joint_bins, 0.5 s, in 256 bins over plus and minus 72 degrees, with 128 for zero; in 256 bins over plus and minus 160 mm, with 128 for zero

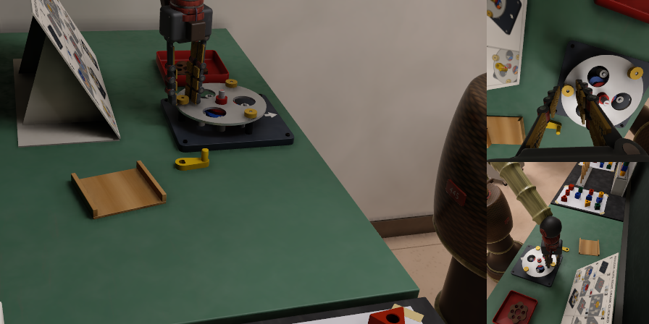R joints 25 40 24 64 0 52 -130, 685 -298 78, 0 0 -100, -96 -27 0, 34. Torso joints 255. Camera 1029 952 693, -31 -80 -51, -95 31 9

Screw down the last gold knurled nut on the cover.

128 128 128 128 128 128 75 27 128
